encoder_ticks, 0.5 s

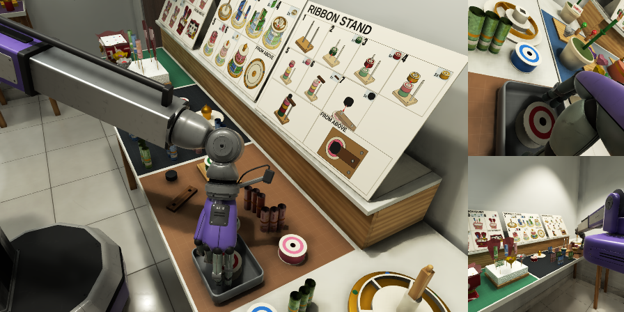R joints 41 76 284 -39 -71 88, 572 -594 32, 0 0 -100, -46 -89 0, 75, tips 15 1 122, 24 91 123, 6 90 123, -9 30 76, -18 32 66. Torso joints 714. Base. Camera 444 -988 616, 27 74 -61, 94 -35 0
2515,2915,284,1609,1242,3045,75,15,1,122,24,91,123,6,90,123,-9,30,76,-18,32,66,714,0,0,2048

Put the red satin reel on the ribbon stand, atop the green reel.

2505,3004,248,1633,1180,2986,72,15,4,122,24,91,123,6,91,123,-9,31,77,-18,32,70,714,0,0,2048
